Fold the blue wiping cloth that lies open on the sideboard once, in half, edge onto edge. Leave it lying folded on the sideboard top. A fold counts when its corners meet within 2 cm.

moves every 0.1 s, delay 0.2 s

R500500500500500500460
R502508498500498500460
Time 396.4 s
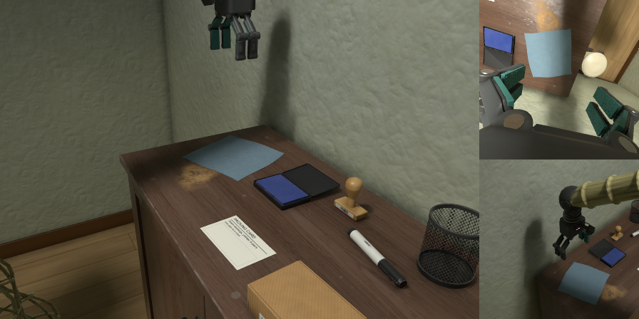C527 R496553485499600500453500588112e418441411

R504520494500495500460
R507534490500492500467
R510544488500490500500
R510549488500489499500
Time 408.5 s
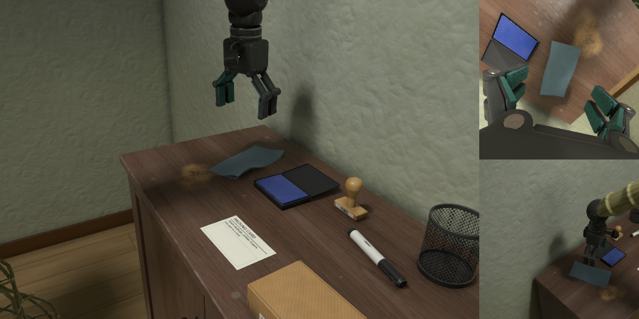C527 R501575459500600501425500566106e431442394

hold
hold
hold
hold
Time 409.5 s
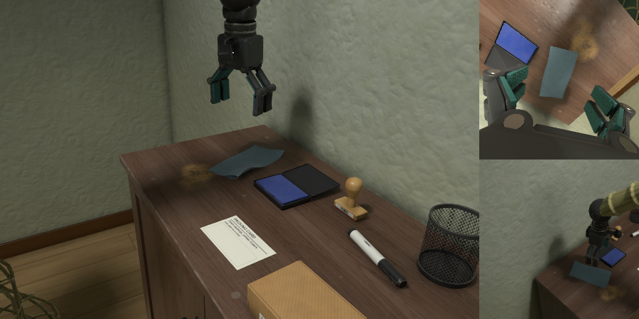C527 R500574458500600500425500566106e431442394

done
